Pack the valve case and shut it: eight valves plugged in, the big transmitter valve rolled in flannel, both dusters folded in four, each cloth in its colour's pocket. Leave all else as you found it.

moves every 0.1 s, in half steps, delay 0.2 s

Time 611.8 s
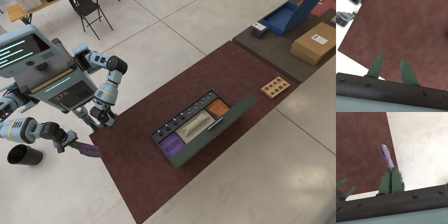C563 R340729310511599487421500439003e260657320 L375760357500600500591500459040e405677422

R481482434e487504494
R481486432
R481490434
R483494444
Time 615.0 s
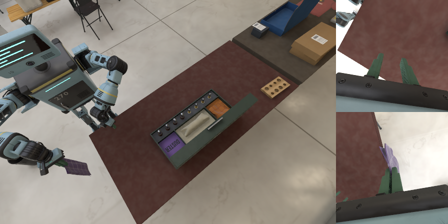C563 R334723285511598486421500439003e255661316 L375760357500600500591500459040e405677422

hold
hold
hold
hold
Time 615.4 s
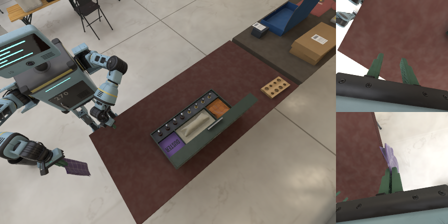C563 R334723285511598486421500439003e255661316 L375760357500600500591500459040e405677422

hold
hold
hold
hold
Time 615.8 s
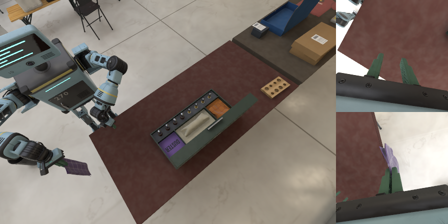C563 R334723285511598486421500439003e255661316 L375760357500600500591500459040e405677422

hold
B500501500
B500504500
B500508500
B500512500
B500516500
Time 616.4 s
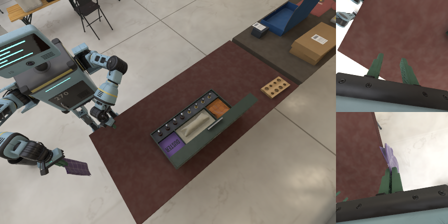C563 R334723285511598486421500439003e255661316 L375760357500600500591500459040e406677423

B500520500
B500524500
B500527500
B500530501
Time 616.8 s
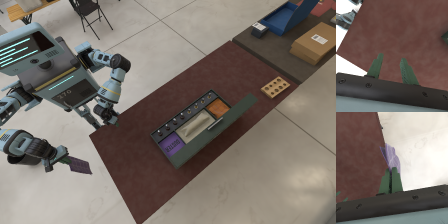C563 R339723289511598486421500439003e260661320 L380760361500600500591500459040e411677427

B500533501
B500535500
B500536500
B500537500
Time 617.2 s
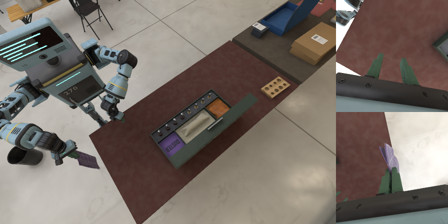C563 R350723297511598486421500439003e271661328 L391760369500600500591500459040e421677435

B500538500
B500538500
B500537501
B500537501
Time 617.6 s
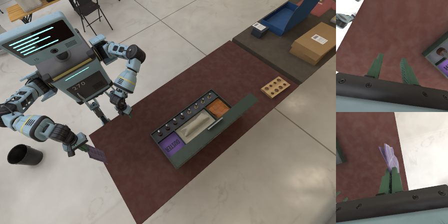C563 R362723307511598486421500439003e283661338 L404760379500600500591500459040e434677445

B500535500
B500533500
B500531500
B499529500
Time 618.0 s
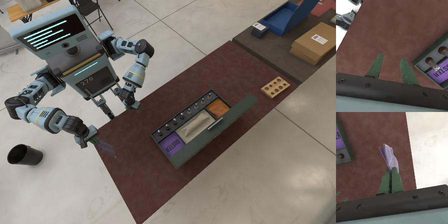C563 R376723317511598486421500439003e296661347 L417760389500600500591500459040e447677455

B499526500
B500522500
B500518500
B500514500
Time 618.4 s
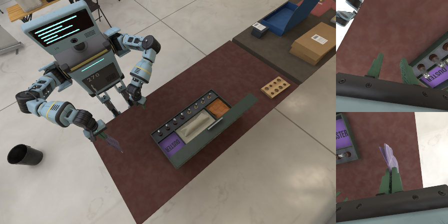C563 R386723325511598486421500439003e306661355 L427760397500600500591500459040e457677462

B500510500
B500506500
B501503500
B504503500
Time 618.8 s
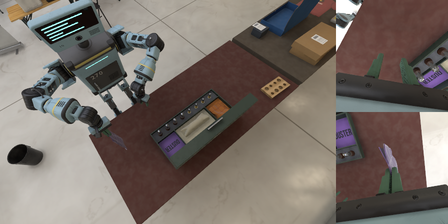C563 R391723328511598486421500439003e311661359 L432760401500600500591500459040e462677466

B508508500
B512514500
B516519500
B520523501
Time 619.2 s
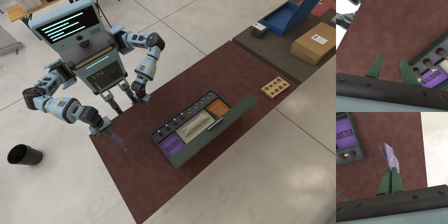C563 R392723328511598486421500439003e314661359 L434760401500600500591499459040e465677466

B524527501
B527530500
B529533499
B531535500
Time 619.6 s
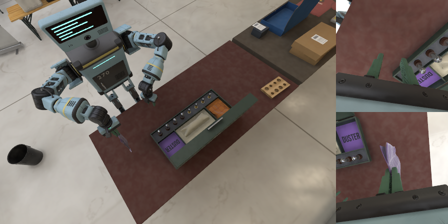C563 R406723328511598486421500439003e327661358 L447760401500600500591500459040e477677466

B533537500
B533537500
B533537500
B532536500
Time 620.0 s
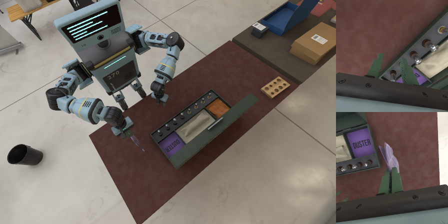C563 R429723326511598486421500439003e352661357 L470760399500600500591500459040e503677464

B530534500
B528532500
B526530500
B524526500
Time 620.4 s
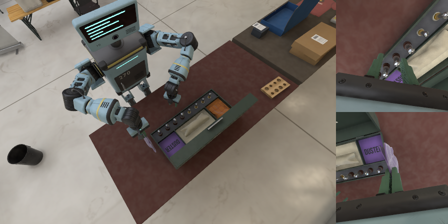C563 R447723325511598486421500439003e368661355 L488760397500600500591500459040e518677463

B520522500
B516518500
B511513500
B507508500
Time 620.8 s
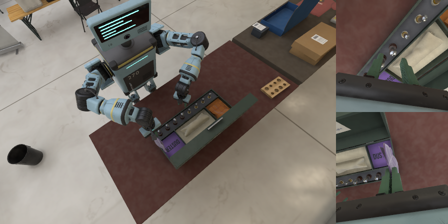C563 R465723323511599486421500439003e386661354 L506760396500600500591500459040e537677461

hold
hold
hold
hold
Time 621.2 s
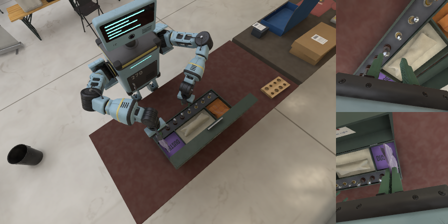C563 R468723323511598486421500439003e389661354 L509760396500600500591500459040e539677461

hold
hold
hold
hold
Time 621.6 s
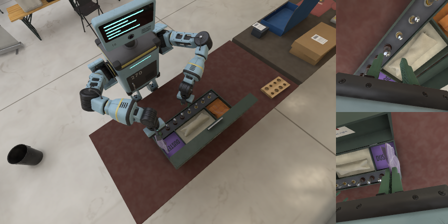C563 R468723323511598486421500439003e389661354 L509760396500600500591500459040e539677461

hold
hold
hold
hold
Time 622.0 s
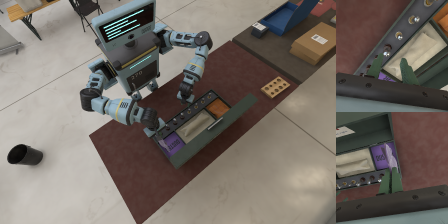C563 R468723323511598486421500439003e389661354 L509760396500600500591500459040e539677461

hold
hold
hold
hold
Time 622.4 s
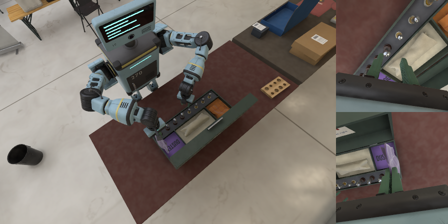C563 R468723323511598486421500439003e389661354 L509760396500600500591500459040e539677461

hold
hold
hold
hold
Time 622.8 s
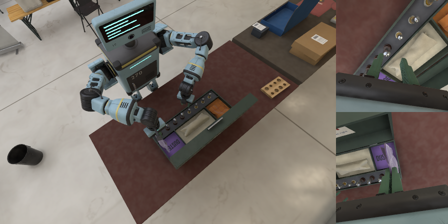C563 R468723323511598486421500439003e389661354 L509760396500600500591500459040e539677461

hold
hold
hold
hold
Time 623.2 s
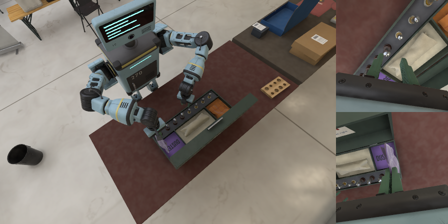C563 R468723323511598486421500439003e389661354 L509760396500600500591500459040e539677461

hold
hold
hold
hold
